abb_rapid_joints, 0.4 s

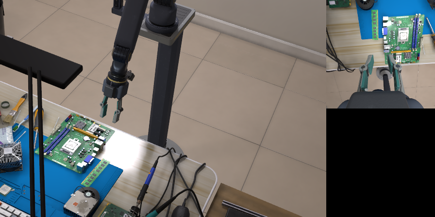R joints -7 40 -2 104 -4 21 12, 596 39 167, 27 -2 -96, -4 -100 1, 37. Camera 1595 572 1296, -68 -24 -69, -41 90 10
MoveAbsJ [-7.2,39.9,-1.8,103.7,-3.8,21.0,11.5], vmax, fine, tool0;
g_MoveTo 37.0;

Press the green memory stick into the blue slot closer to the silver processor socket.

MoveAbsJ [-8.6,54.3,-3.3,88.1,-3.7,16.0,13.2], vmax, fine, tool0;
